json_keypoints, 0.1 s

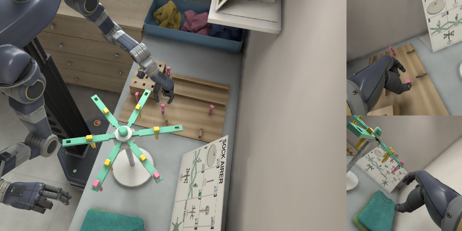R 254 -476 1053, 59 -2 -81, 79 21 57, 70, tips 15 4 125, 24 89 126, 6 89 125, -10 40 66, -21 39 60. L 442 70 902, 3 -35 -94, -100 -9 0, 22, tips 15 -21 125, 15 -72 125, 7 -43 74, -10 -40 66, -21 -39 59. Base. Camera 623 -575 1893, -10 50 -86, 97 25 3
{"right": {"points": [184.1, -473.1, 1150.3, 218.5, -485.3, 1027.4, 290.2, -466.3, 1078.8], "thumb": [14.9, 3.9, 124.6], "index": [23.8, 89.2, 125.5], "middle": [6.3, 89.1, 125.4], "ring": [-9.8, 40.4, 66.3], "little": [-20.9, 38.7, 59.9]}, "left": {"points": [438.3, 111.6, 1014.1, 421.1, 68.2, 901.6, 462.6, 72.0, 901.5], "thumb": [14.9, -21.0, 124.7], "index": [14.8, -72.2, 125.2], "middle": [6.7, -43.2, 73.8], "ring": [-10.4, -40.0, 65.8], "little": [-21.5, -38.7, 59.0]}, "base": [0.0, 0.0, 0.000]}

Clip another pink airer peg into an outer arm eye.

{"right": {"points": [184.3, -472.9, 1150.3, 218.5, -485.2, 1027.2, 290.6, -466.1, 1078.9], "index": [23.9, 89.3, 125.5], "middle": [6.3, 89.2, 125.5], "ring": [-9.8, 40.5, 66.3], "little": [-20.8, 38.7, 59.9]}, "left": {"points": [437.7, 112.3, 1005.8, 420.5, 69.1, 893.2, 462.0, 72.9, 893.1], "thumb": [15.4, -20.2, 124.4], "middle": [6.7, -44.0, 73.1], "ring": [-10.4, -40.0, 65.9], "little": [-21.4, -38.7, 59.1]}, "base": [-0.1, 0.0, 0.000]}
